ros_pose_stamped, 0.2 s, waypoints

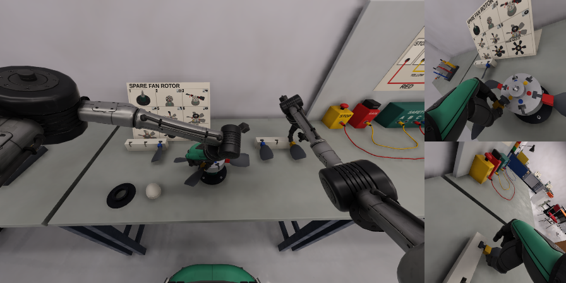R 621 -403 76, 0 0 -100, 2 -100 0, 19, tips 15 23 124, 15 71 126, 6 43 74, -10 41 65, -21 39 59. L 434 33 120, 0 2 -100, -65 -76 -2, 3, tips 16 -35 124, 16 -59 126, 7 -45 62, -11 -43 56, -22 -42 51. Base. Head 0 39. Camera 117 0 537, 73 0 -68, 0 -100 0
right_pose: {position: {x: 0.6211, y: -0.4029, z: 0.0765}, orientation: {x: 1.000, y: 0.008, z: -0.002, w: 0.001}}
right_gripper: {position: 0.0192}
right_thumb: {thumb_x: 0.0148, thumb_y: 0.0230, thumb_z: 0.1243}
right_index: {index_x: 0.0151, index_y: 0.0709, index_z: 0.1257}
right_middle: {middle_x: 0.0063, middle_y: 0.0435, middle_z: 0.0738}
right_ring: {ring_x: -0.0101, ring_y: 0.0407, ring_z: 0.0655}
right_little: {little_x: -0.0210, little_y: 0.0389, little_z: 0.0593}
left_pose: {position: {x: 0.4335, y: 0.0330, z: 0.1203}, orientation: {x: -0.937, y: 0.349, z: 0.003, w: 0.010}}
left_gripper: {position: 0.0025}
left_thumb: {thumb_x: 0.0163, thumb_y: -0.0346, thumb_z: 0.1238}
left_index: {index_x: 0.0159, index_y: -0.0591, index_z: 0.1256}
left_middle: {middle_x: 0.0068, middle_y: -0.0452, middle_z: 0.0625}
left_ring: {ring_x: -0.0105, ring_y: -0.0433, ring_z: 0.0556}
left_little: {little_x: -0.0221, little_y: -0.0421, little_z: 0.0508}
base: {forward: 0.0000, left: 0.0000, turn_left: 0.000}
head: {pan: 0.001, tilt: 0.681}

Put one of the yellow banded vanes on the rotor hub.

right_pose: {position: {x: 0.6213, y: -0.4023, z: 0.0767}, orientation: {x: 1.000, y: 0.008, z: -0.002, w: 0.001}}
right_gripper: {position: 0.0195}
right_thumb: {thumb_x: 0.0146, thumb_y: 0.0235, thumb_z: 0.1242}
right_index: {index_x: 0.0144, index_y: 0.0705, index_z: 0.1249}
right_middle: {middle_x: 0.0062, middle_y: 0.0431, middle_z: 0.0744}
right_ring: {ring_x: -0.0102, ring_y: 0.0408, ring_z: 0.0657}
right_little: {little_x: -0.0207, little_y: 0.0387, little_z: 0.0595}
left_pose: {position: {x: 0.4337, y: 0.0325, z: 0.1194}, orientation: {x: -0.937, y: 0.349, z: 0.003, w: 0.010}}
left_gripper: {position: 0.0000}
left_thumb: {thumb_x: 0.0207, thumb_y: -0.0666, thumb_z: 0.1088}
left_index: {index_x: 0.0227, index_y: -0.0255, index_z: 0.1075}
left_middle: {middle_x: 0.0067, middle_y: -0.0444, middle_z: 0.0633}
left_ring: {ring_x: -0.0108, ring_y: -0.0437, ring_z: 0.0554}
left_little: {little_x: -0.0215, little_y: -0.0416, little_z: 0.0513}
base: {forward: 0.0000, left: 0.0004, turn_left: 0.001}
head: {pan: 0.009, tilt: 0.680}
